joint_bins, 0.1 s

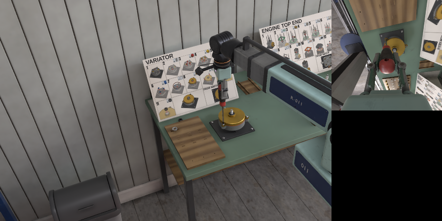R joints 78 92 63 63 0 -92 112, 174 -572 220, 0 0 -100, -17 -99 0, 31. Torso joints 673. Base. Camera 714 546 1120, -20 -76 -62, -94 33 -11

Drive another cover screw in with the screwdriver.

128 128 128 128 128 128 173 60 128 128 128 128
